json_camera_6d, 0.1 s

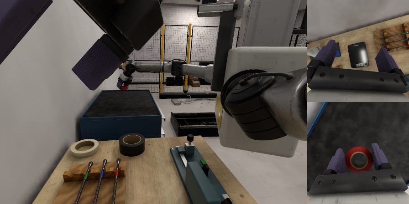R -234 -124 1182, -46 71 54, 56 -23 79, 60. L -90 -39 144, -69 72 8, 18 7 98, 94. Base. Camera 1315, 1 -95 -30
{"right": {"position": [-0.234, -0.124, 1.182], "rotation": [-0.684, -0.669, 0.291, 0.565, -0.232, 0.792], "gripper": 0.060}, "left": {"position": [-0.090, -0.039, 0.144], "rotation": [-0.699, -0.692, 0.181, 0.184, 0.072, 0.980], "gripper": 0.094}, "base": [0.000, 0.000, 0.000]}

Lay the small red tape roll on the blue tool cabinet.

{"right": {"position": [-0.233, -0.111, 1.185], "rotation": [-0.684, -0.669, 0.291, 0.564, -0.232, 0.792], "gripper": 0.051}, "left": {"position": [-0.090, -0.039, 0.144], "rotation": [-0.699, -0.692, 0.181, 0.184, 0.072, 0.980], "gripper": 0.094}, "base": [0.000, 0.000, 0.000]}
